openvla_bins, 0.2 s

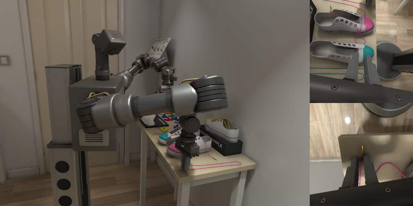R 135 284 875, -4 97 25, -50 -23 84, 12. L 90 13 1143, 7 93 -36, -99 1 -16, 12. Base. Camera 507, 4 -97 -25

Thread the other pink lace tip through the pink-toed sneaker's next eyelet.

127 130 128 128 128 128 29 128 128 128 128 128 128 29 128 128 128
